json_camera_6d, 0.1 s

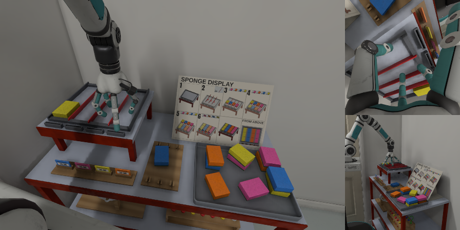R -199 -20 606, -6 78 62, -100 -8 1, 78, tips 0 -47 147, 112 -36 129, 28 38 146, -28 38 146, -112 -37 129. Base. Camera 596, 5 -78 -62
{"arm": {"position": [-0.199, -0.020, 0.606], "rotation": [-0.062, 0.617, -0.785, -0.996, -0.083, 0.013], "gripper": 0.078, "thumb": [0.000, -0.047, 0.147], "index": [0.112, -0.036, 0.129], "middle": [0.028, 0.038, 0.146], "ring": [-0.028, 0.038, 0.146], "little": [-0.112, -0.037, 0.129]}, "base": [0.000, 0.000, 0.000]}

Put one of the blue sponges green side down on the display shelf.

{"arm": {"position": [-0.153, -0.010, 0.599], "rotation": [-0.036, 0.620, -0.784, -0.998, -0.062, -0.003], "gripper": 0.078, "thumb": [0.000, -0.046, 0.147], "index": [0.113, -0.036, 0.129], "middle": [0.028, 0.038, 0.146], "ring": [-0.027, 0.037, 0.146], "little": [-0.112, -0.037, 0.129]}, "base": [0.000, 0.000, 0.000]}
